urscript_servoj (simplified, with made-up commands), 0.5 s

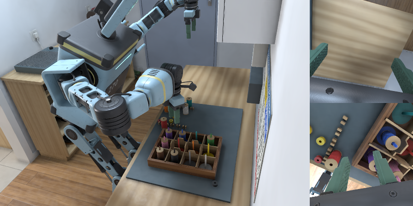R joints 122 38 -92 116 -85 90 34, 434 -143 108, 0 -1 -100, 69 -73 1, 40. L joints 153 64 -94 109 -64 112 -130, 401 344 308, 0 0 -100, 0 100 0, 110. Torso joints 415. Base. Camera 700 -957 751, -33 77 -55, 94 33 -9
right: servoj([2.1276, 0.6713, -1.6052, 2.0305, -1.4880, 1.5701, 0.6019])
right: rq_move(162)
left: servoj([2.6669, 1.1232, -1.6370, 1.9067, -1.1153, 1.9587, -2.2767])
left: rq_move(0)
set_torso([0.415])
set_base([0.000, 0.000, 0.0000])

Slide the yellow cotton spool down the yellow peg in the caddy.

right: servoj([2.1130, 0.3554, -1.6273, 1.9642, -1.5043, 1.5175, 1.0930])
left: servoj([2.6648, 1.1241, -1.6381, 1.9089, -1.1162, 1.9561, -2.2764])
